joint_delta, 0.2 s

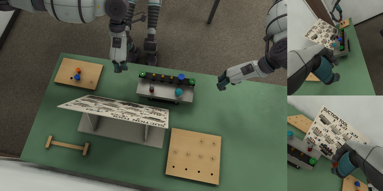R joints 144 26 -92 123 69 -91 97, 628 71 976, 0 0 -100, 100 0 0, 10, tips 21 41 153, 34 69 154, 9 74 155. L joints -22 94 67 95 124 -78 -58, 631 542 956, 0 0 -100, -42 91 0, 29, tips 21 -33 153, 33 -82 155, 9 -83 154. Torso joints 280. Base. Camera 1054 271 1772, -35 -10 -93, -19 98 -3

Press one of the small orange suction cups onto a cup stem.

R496445503466498492519490t500513496i499496499m499491496 L498500499500501502498499t500500500m500500500 T502 B500500500
